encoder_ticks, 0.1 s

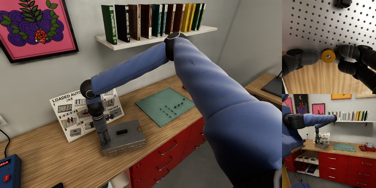R joints 98 23 -114 109 -68 0 -9, 680 -37 71, 0 0 -100, -100 -6 0, 32, tips 0 -28 158, 15 27 160, -15 27 161. Torso joints 787. Base. Camera 138 -41 758, 73 -34 -59, -42 -91 0
3167,2310,747,3289,1278,2051,1947,32,0,-28,158,15,27,160,-15,27,161,787,0,0,2048

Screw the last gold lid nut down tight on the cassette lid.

3189,2302,720,3292,1304,2065,1668,32,0,-28,158,15,27,160,-15,27,161,784,0,0,2048
